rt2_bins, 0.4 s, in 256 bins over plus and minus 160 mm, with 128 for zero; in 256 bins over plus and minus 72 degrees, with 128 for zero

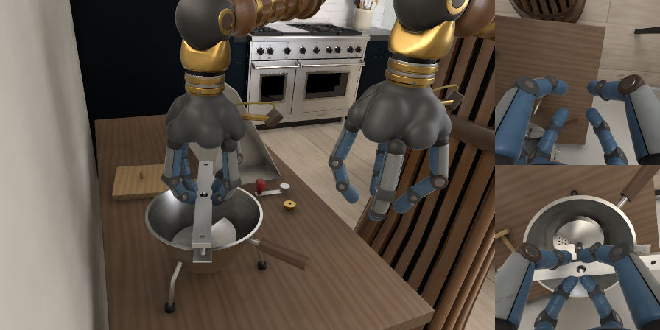R 651 40 169, 1 2 -100, 96 29 2, 29, tips 0 -25 176, 23 -6 175, -5 23 175, -22 10 175. L 437 222 217, 0 0 -100, -71 71 0, 49, tips 0 35 179, 34 0 179, 0 -34 179, -34 0 179. Camera 841 540 508, -42 -78 -47, -89 45 6

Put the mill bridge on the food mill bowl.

0 128 129 124 128 128 128 236 128 128 128 128 128 128 128 128 128 128 128 128 128 128 128 128 128 128 190 128 128 128 128 128 128 128 128 128 128 128 128
